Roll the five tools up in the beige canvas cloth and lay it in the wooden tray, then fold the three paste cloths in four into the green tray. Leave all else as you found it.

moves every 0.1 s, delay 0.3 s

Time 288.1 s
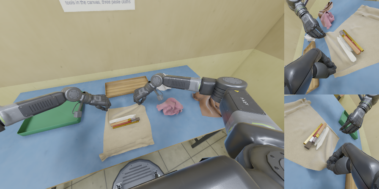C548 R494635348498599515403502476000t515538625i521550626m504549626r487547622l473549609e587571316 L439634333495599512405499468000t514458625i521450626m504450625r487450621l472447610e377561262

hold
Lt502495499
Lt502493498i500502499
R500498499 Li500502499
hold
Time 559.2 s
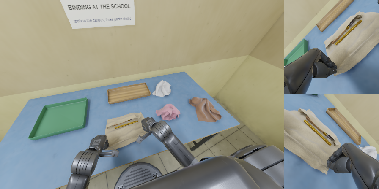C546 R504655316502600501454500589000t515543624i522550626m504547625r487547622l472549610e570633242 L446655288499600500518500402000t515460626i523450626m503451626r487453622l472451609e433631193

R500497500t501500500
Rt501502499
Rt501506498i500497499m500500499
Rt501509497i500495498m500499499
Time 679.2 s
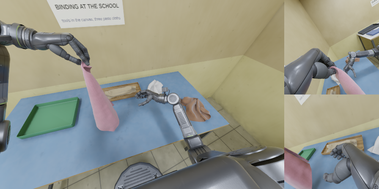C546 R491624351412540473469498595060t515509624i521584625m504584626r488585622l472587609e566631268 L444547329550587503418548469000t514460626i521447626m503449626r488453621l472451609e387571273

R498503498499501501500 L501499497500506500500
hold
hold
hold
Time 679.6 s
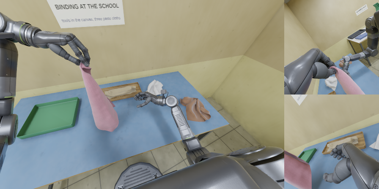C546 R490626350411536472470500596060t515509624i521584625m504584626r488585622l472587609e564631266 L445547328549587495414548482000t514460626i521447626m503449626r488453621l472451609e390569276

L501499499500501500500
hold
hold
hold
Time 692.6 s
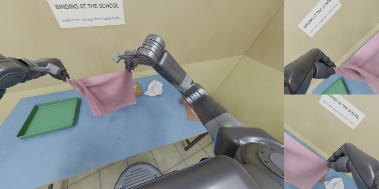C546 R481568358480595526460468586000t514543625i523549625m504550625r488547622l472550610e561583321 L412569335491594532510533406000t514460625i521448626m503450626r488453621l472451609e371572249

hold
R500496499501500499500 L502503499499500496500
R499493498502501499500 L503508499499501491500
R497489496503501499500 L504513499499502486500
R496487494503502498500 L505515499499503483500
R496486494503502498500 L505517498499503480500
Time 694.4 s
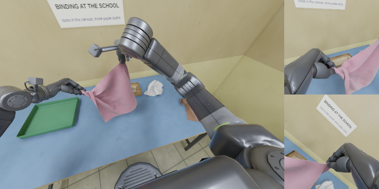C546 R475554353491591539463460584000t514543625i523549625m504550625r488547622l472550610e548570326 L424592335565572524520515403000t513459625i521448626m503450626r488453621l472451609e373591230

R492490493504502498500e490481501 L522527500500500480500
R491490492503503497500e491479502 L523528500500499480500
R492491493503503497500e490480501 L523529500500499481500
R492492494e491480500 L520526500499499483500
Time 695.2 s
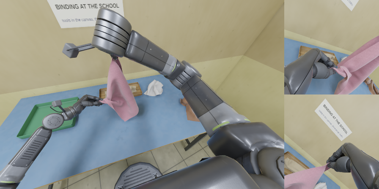C546 R468547349501588547465456583000t514543625i523549625m504550625r488547622l472550610e541556327 L441613336592529525526501403000t513459625i521448626m503449626r488453621l472451609e387612225

L503500499500500499500
L501499499
hold
hold
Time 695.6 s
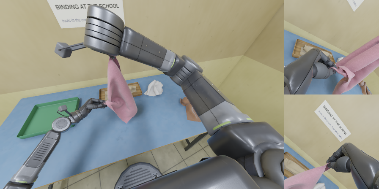C546 R466546348502588548465456583000t514543625i523549625m504550625r488547622l472550610e540553327 L444616337595521525526498403000t513459625i521448626m503449626r488453621l472451609e391615225

hold
hold
L499500498t503483494r500499500
L496502497500500499500t502494497i500501499m501496500r499491502l498492502
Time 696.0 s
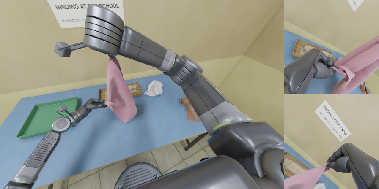C546 R466546349502588548465456583000t514543625i523549625m504550625r488547622l472550610e540553327 L444616337595521525526498403000t513459625i521448626m503449626r488453621l472451609e391616225

L491504495t502515500i500482502m501481501r498475503l497476503
R501499499 L489504494501500499500t502526500i500471500m501470500r498466501l500468501
L488503494501500499500t501532500i499471499m500475500r500476499l501475499
L488503494t500521499m500486499r502489498
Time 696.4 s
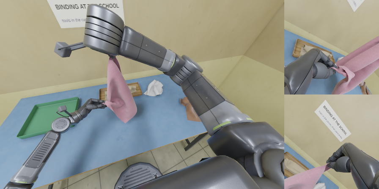C546 R466546348502588548465456583000t514543625i523549625m504550625r488547622l472550610e540553327 L443617336595520525526498403000t513460625i521447626m504447626r487448622l471447610e391616224

L489503495500500499500m500492499r502493499l502492498
L491503495500500499500r501495499
L494502496
L496500497m500499500
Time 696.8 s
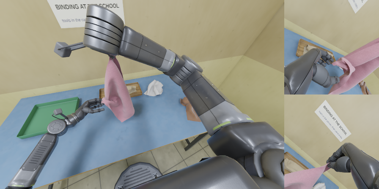C546 R466546349502588548465456583000t514543625i523549625m504550625r488547622l472550610e540553327 L438619334595519525526498403056t515489625i521417626m504420626r487420622l471417611e392617221

L499499498
hold
hold
hold
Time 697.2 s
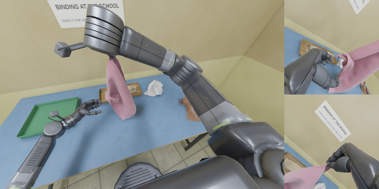C546 R466546349502588548465456583000t514543625i523549625m504550625r488547622l472549610e540553327 L435620333595518525526498403060t515491624i521416625m504415625r487416621l473413609e392617220

hold
hold
hold
hold
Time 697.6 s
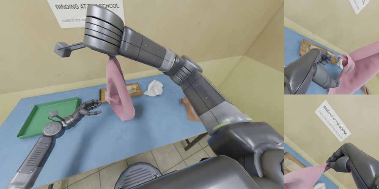C546 R466546349502588548465456583000t514543625i523549625m504550625r488547622l472550610e540553327 L435620333595518525526498403060t515491624i521416625m504415625r487416621l473413609e392617220

hold
hold
hold
hold
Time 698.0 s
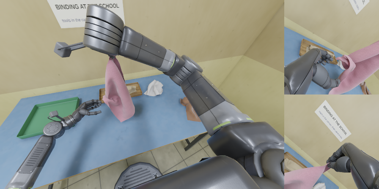C546 R466546349502588548465456583000t514543625i523549625m504550625r488547622l472550610e540553327 L435620333595518525526498403060t515491624i521416625m504415625r487416621l473413609e392617220

hold
hold
hold
hold
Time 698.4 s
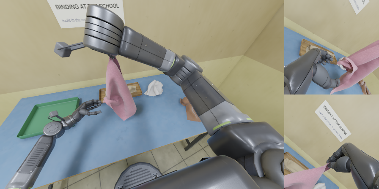C546 R466546349502588548465456583000t514543625i523549625m504550625r488547622l472550610e540553327 L435620333595518525526498403060t515491624i521416625m504415625r487416621l473413609e392617220

hold
hold
hold
hold
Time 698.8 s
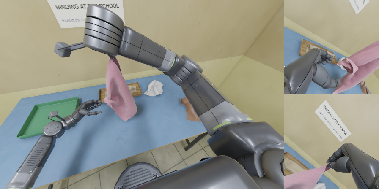C546 R466546349502588548465456583000t514543625i523549625m504550625r488547622l472550610e540553327 L435620333595518525526498403060t515491624i521416625m504415625r487416621l473413609e392617220

hold
hold
hold
hold
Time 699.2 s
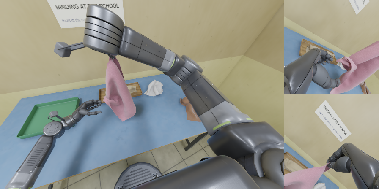C546 R466546349502588548465456583000t514543625i523549625m504550625r488547622l472550610e540553327 L435620333595518525526498403060t515491624i521416625m504415625r487416621l473413609e392617220

hold
hold
hold
hold
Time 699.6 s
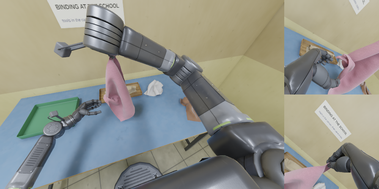C546 R466546349502588548465456583000t514543625i523549625m504550625r488547622l472550610e540553327 L435620333595518525526498403060t515491624i521416625m504415625r487416621l473413609e392617220

hold
hold
hold
hold
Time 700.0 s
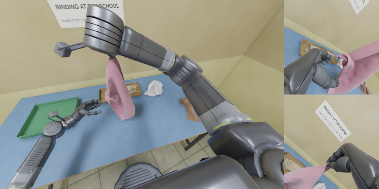C546 R466546349502588548465456583000t514543625i523549625m504550625r488547622l472550610e540553327 L435620333595518525526498403060t515491624i521416625m504415625r487416621l473413609e392617220

hold
hold
hold
hold
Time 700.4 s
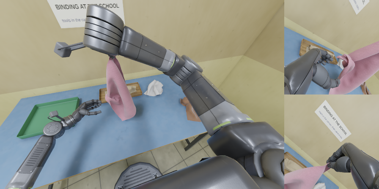C546 R466546349502588548465456583000t514543625i523549625m504550625r488547622l472550610e540553327 L435620333595518525526498403060t515491624i521416625m504415625r487416621l473413609e392617220

hold
hold
hold
hold
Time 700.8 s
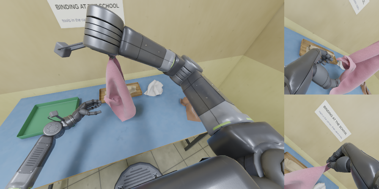C546 R466546349502588548465456583000t514543625i523549625m504550625r488547622l472550610e540553327 L435620333595518525526498403060t515491624i521416625m504415625r487416621l473413609e392617220

hold
hold
hold
hold
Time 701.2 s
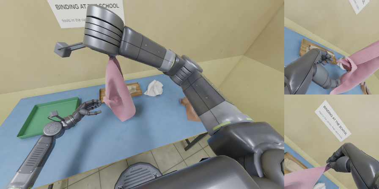C546 R466546349502588548465456583000t514543625i523549625m504550625r488547622l472550610e540553327 L435620333595518525526498403060t515491624i521416625m504415625r487416621l473413609e392617220

hold
hold
hold
hold
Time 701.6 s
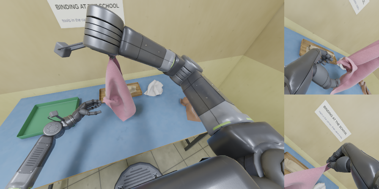C546 R466546349502588548465456583000t514543625i523549625m504550625r488547622l472550610e540553327 L435620333595518525526498403060t515491624i521416625m504415625r487416621l473413609e392617220

hold
hold
hold
hold
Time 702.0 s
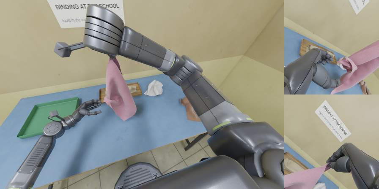C546 R466546349502588548465456583000t514543625i523549625m504550625r488547622l472550610e540553327 L435620333595518525526498403060t515491624i521416625m504415625r487416621l473413609e392617220

hold
hold
hold
hold
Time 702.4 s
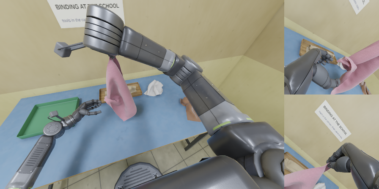C546 R466546349502588548465456583000t514543625i523549625m504550625r488547622l472550610e540553327 L435620333595518525526498403060t515491624i521416625m504415625r487416621l473413609e392617220

hold
hold
hold
hold
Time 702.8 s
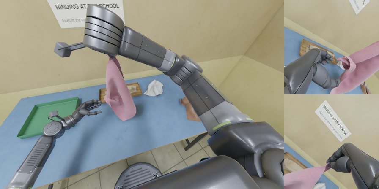C546 R466546349502588548465456583000t514543625i523549625m504550625r488547622l472550610e540553327 L435620333595518525526498403060t515491624i521416625m504415625r487416621l473413609e392617220

hold
hold
hold
hold
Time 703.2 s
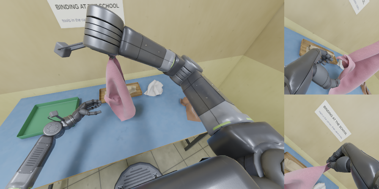C546 R466546349502588548465456583000t514543625i523549625m504550625r488547622l472550610e540553327 L435620333595518525526498403060t515491624i521416625m504415625r487416621l473413609e392617220

hold
L506493502t500498500i500501500m500501500r500501500
L512487505t500493500i500506500m500507500r500507500l500506500
L519481508i500507500m500508500l500507500
L523480509i500502500m500501500l500506500
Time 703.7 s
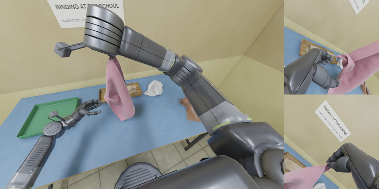C546 R466546349502588548465456583000t514543625i523549625m504550625r488547622l472550610e540553327 L435620333595518525526498403060t515491624i521416625m504415625r487416621l473413609e392617220

L525485509t500499500i500502500m500502500r500501500l500499500
L525492507t500497500i501505500m500505500r500504500l500504500
L521498505t500496500i500505500m500505500l500504500
L515499503501500500500t500496500i500504500m500504500l500503500
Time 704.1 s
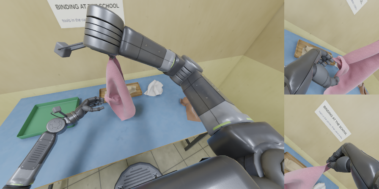C546 R466546348502588548465456583000t514543625i523549625m504550625r488547622l472550610e540553327 L442613336595518525526498403048t515484624i521421625m504421626r487422621l473420609e390615225

L508500501t500496500i500502500r500506500l500505500e500500503
Lt500491499i500505499m500503499r500506500l500507500
Lt500499500i500501500m500501500r500501500l500503500
Li500499500r500497500l500498500
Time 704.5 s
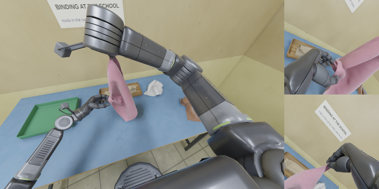C546 R466546348502588548465456583000t514543625i523549625m504550625r488547622l472550610e540553327 L449612338595517525526499403040t515481624i521426626m504426626r487426621l472423610e392616228

hold
hold
hold
hold
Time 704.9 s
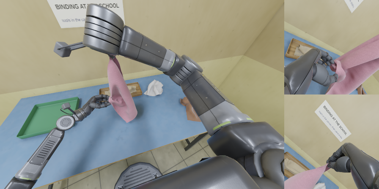C546 R466545348502588548465456583000t514543625i523549625m504550625r488547622l472549610e540553327 L449612338595517525526498403036t515478624i521428625m504427625r487428621l472426610e391615228

hold
hold
hold
hold
